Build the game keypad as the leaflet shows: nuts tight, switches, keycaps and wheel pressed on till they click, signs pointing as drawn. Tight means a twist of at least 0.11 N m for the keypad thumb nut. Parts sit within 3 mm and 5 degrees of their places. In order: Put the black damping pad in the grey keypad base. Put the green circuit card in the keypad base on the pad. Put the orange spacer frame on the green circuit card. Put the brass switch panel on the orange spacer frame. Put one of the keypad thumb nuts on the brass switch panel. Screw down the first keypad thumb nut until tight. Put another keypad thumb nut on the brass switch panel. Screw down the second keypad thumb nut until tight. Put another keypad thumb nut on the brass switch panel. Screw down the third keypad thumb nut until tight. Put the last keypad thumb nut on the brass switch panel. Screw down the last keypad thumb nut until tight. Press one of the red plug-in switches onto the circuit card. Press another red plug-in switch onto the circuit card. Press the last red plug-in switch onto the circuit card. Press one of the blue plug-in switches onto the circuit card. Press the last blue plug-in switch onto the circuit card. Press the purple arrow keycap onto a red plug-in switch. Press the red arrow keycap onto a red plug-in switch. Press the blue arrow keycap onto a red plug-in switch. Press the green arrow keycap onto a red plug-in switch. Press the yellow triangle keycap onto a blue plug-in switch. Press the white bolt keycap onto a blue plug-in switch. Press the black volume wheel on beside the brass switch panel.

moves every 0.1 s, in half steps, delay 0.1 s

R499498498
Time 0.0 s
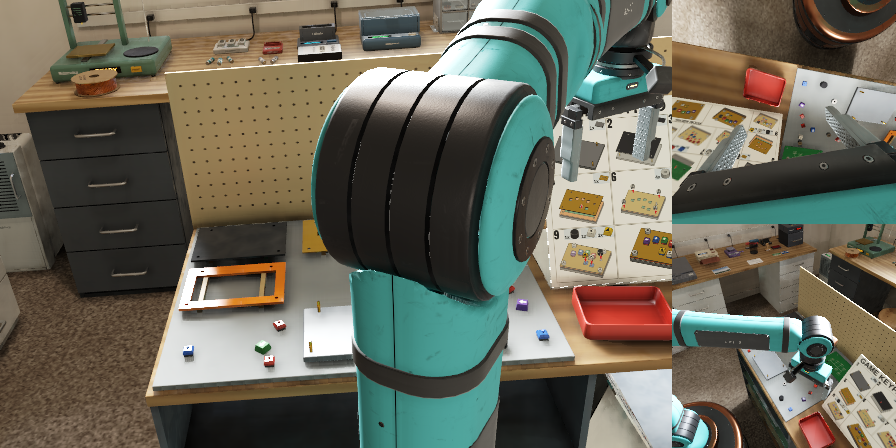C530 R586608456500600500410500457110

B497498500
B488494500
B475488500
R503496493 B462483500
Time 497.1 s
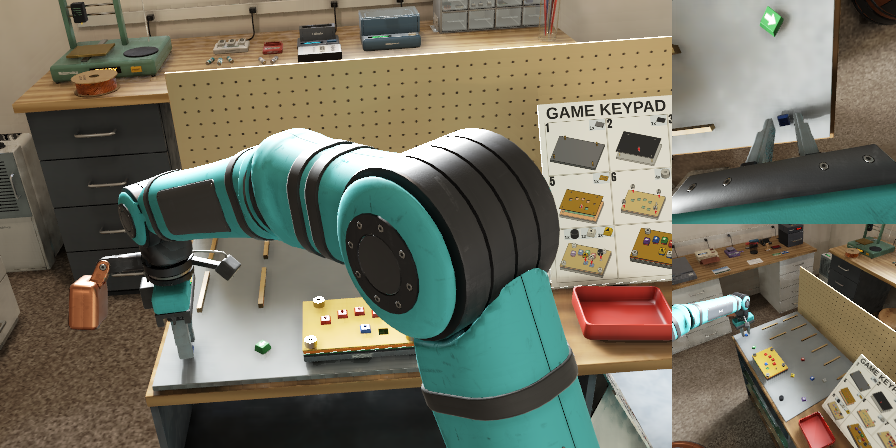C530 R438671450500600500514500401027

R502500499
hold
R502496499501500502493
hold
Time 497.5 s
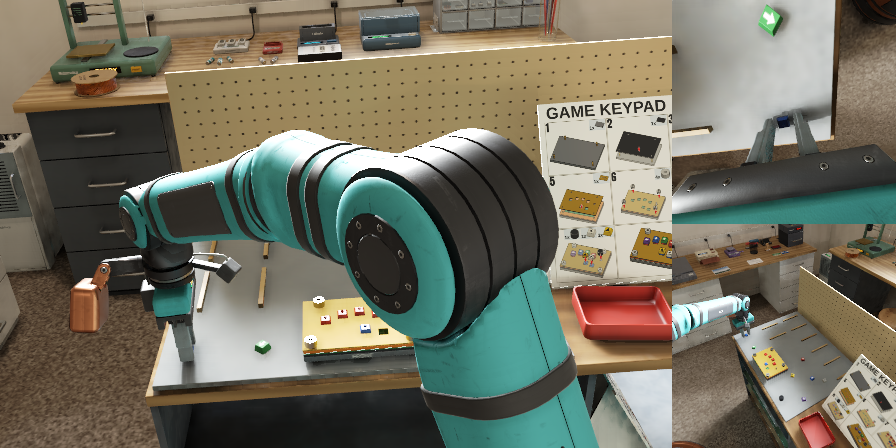C530 R438671450500600500514500401027

hold
R502498499500500500493
hold
R500498500500500500494
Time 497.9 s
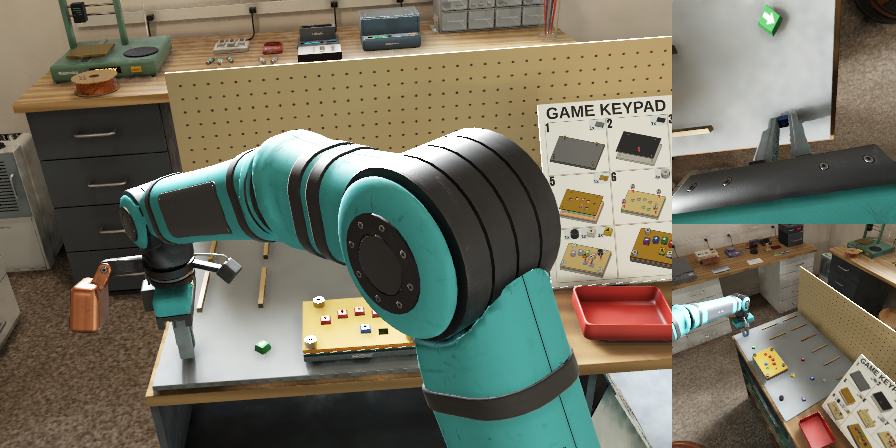C530 R438671450500600500514500401015

hold
hold
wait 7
R504488499
R504478499
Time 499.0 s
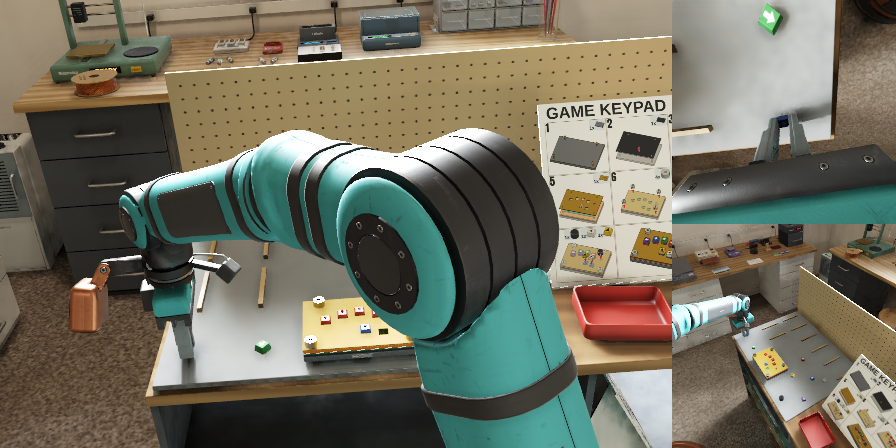C530 R438671450500600500514500401015

R503464500
R503454500500502500500
R502450499
R502450499
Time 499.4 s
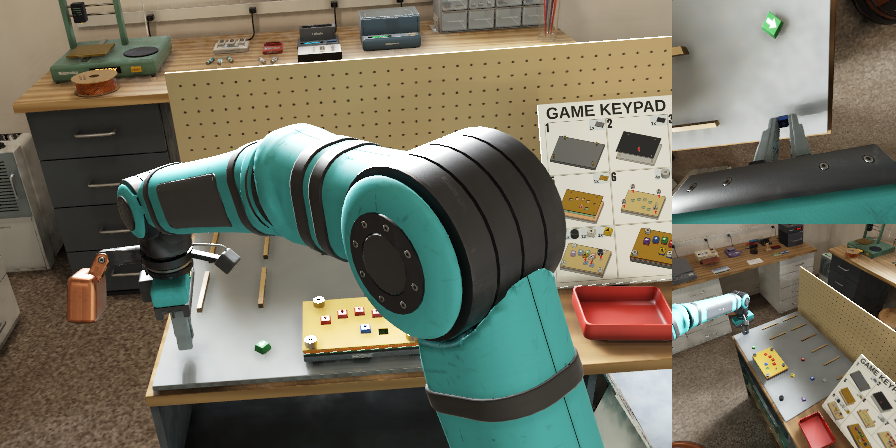C530 R438666450500600500513500401015

R502460499500502500500
R506474498
R516484498500502500500
R529490496500502500500
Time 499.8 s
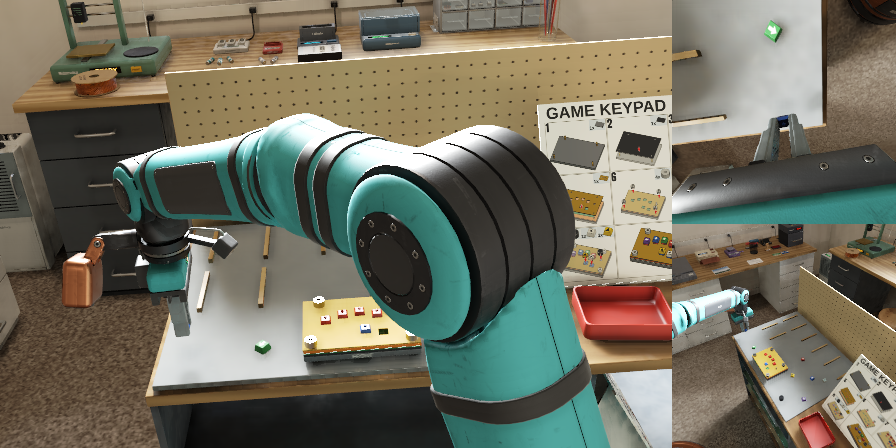C530 R438661450500600500512500401015

R545490498
R556492500500504500500
R569492500
R580496499
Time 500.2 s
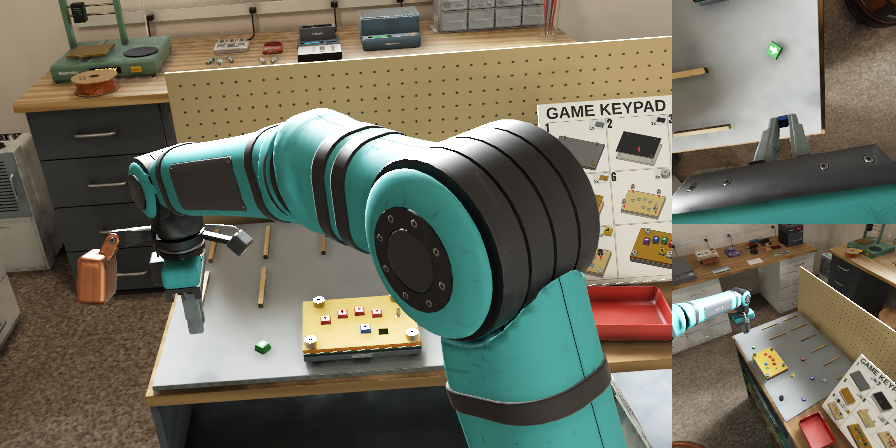C530 R445660450500600500511500401015

R592496499500502500500
R598494500
R603498500500502500500
R606498501
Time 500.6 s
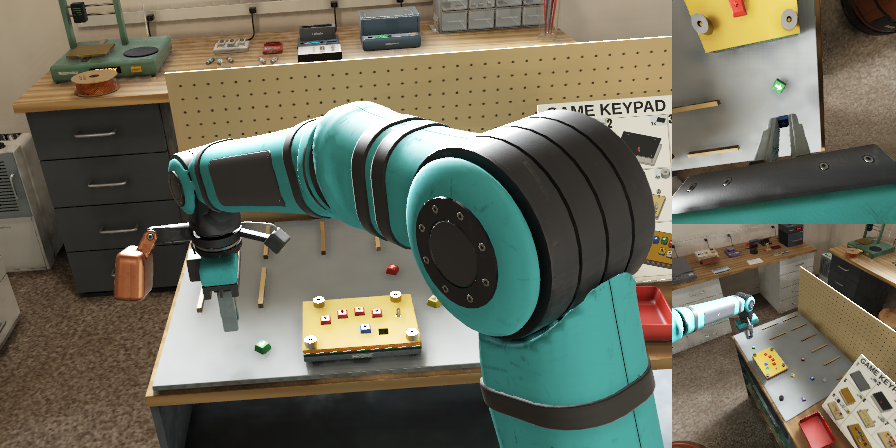C530 R460660450500600500510500400015

R610498500500502500500
R610494500
R612494499500502500500
R612496499
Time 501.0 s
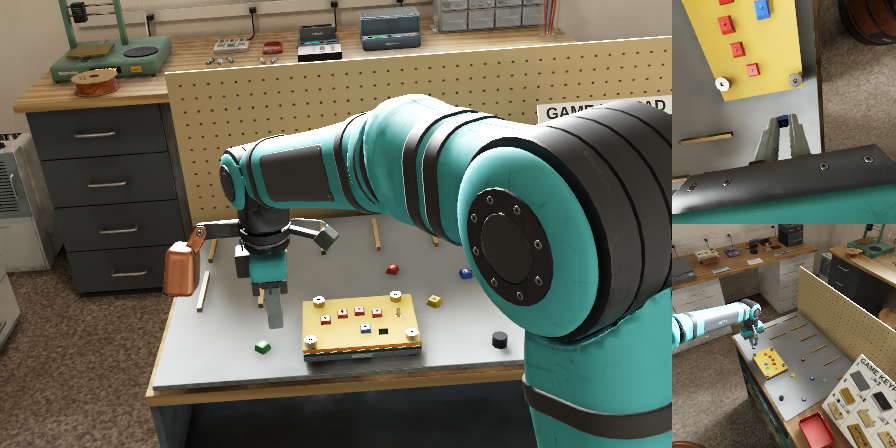C530 R476659450499600500509500400015

R610494500499504498500
R609494501
R600494500
R594498497502502499500
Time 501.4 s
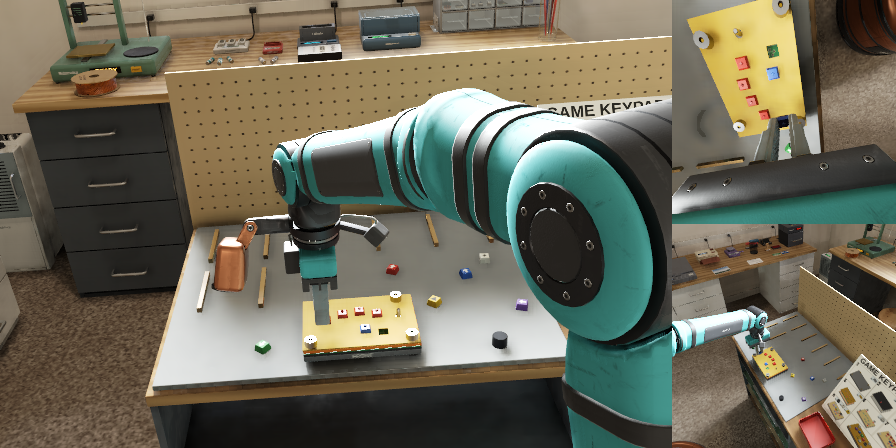C530 R493659450499600499507500400015

R584498497502502499500
R575500498
R563498499
R552502500500502500500
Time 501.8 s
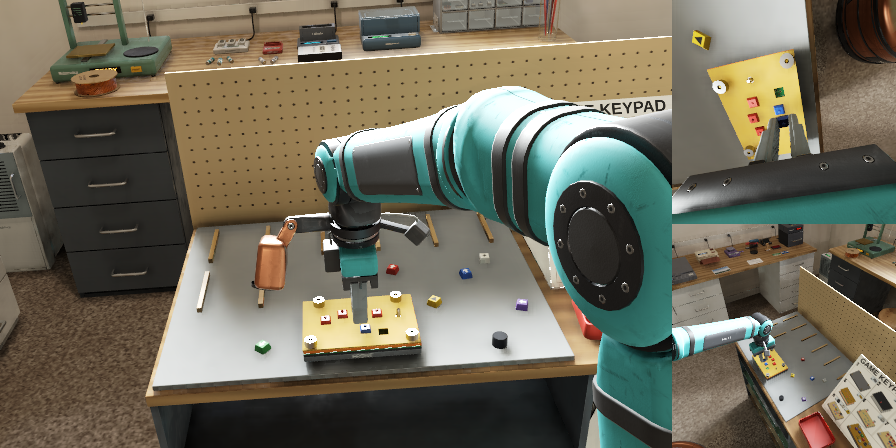C530 R505659450499600500507500400015

R539510499
R529520496
R520524498500502500500
R515522497
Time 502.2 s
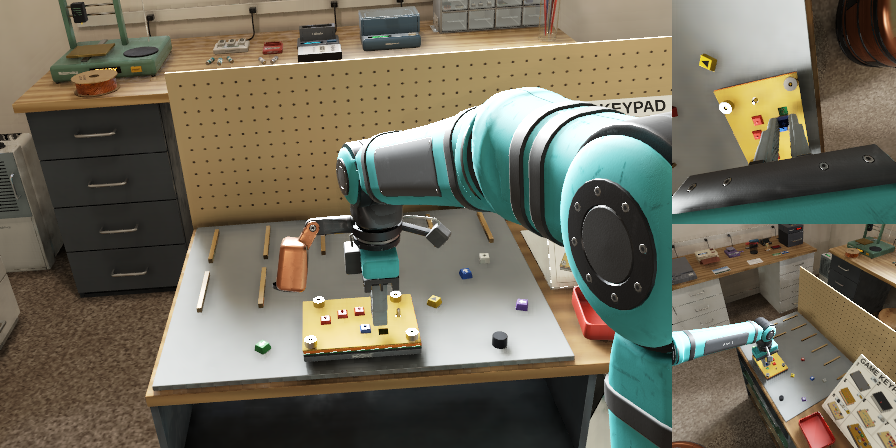C530 R510662450499600500506500400015

R509514499
hold
hold
hold
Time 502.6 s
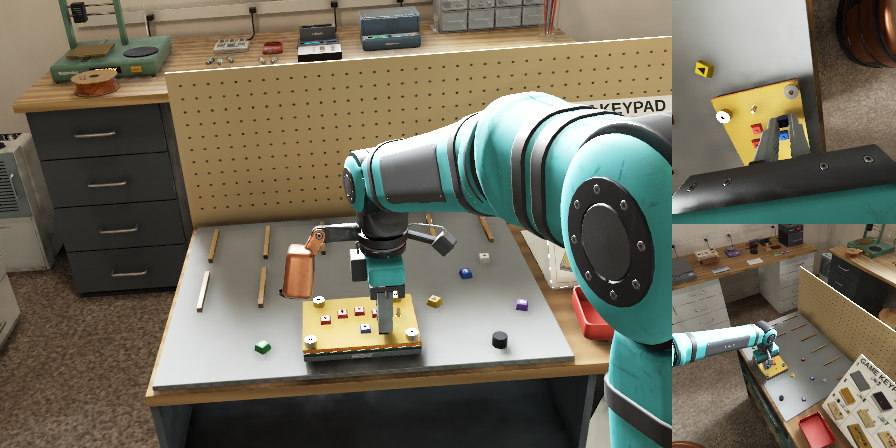C530 R511664450499600500505500400015

hold
hold
hold
R498498497
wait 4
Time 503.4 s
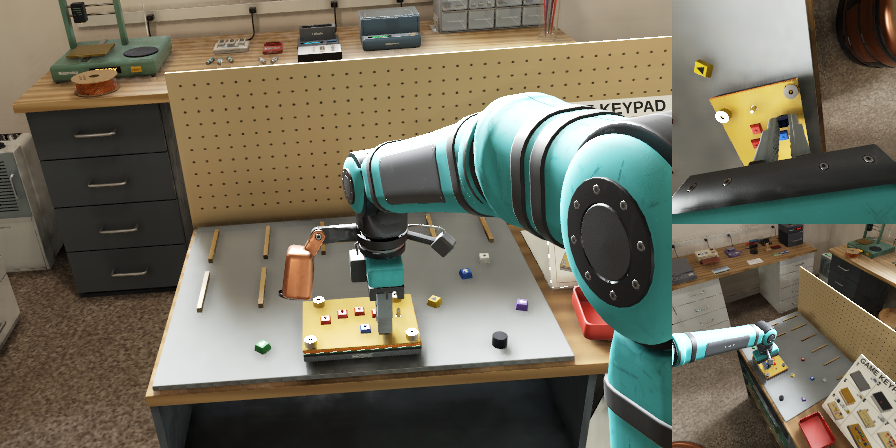C530 R511664450499600500505500400015

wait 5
R499498498
R497500500
hold
R497504502
R497504500
R497506500
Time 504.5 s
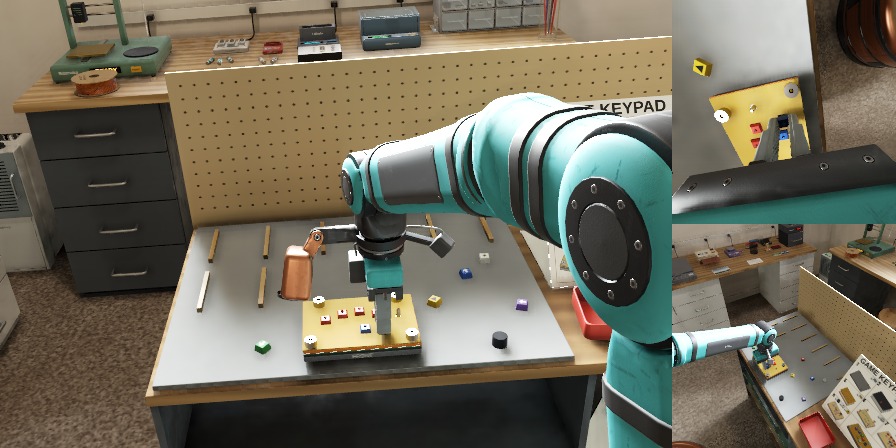C530 R510665451499600500505500400015

R499506498
R500506500
R500506500
R500506500
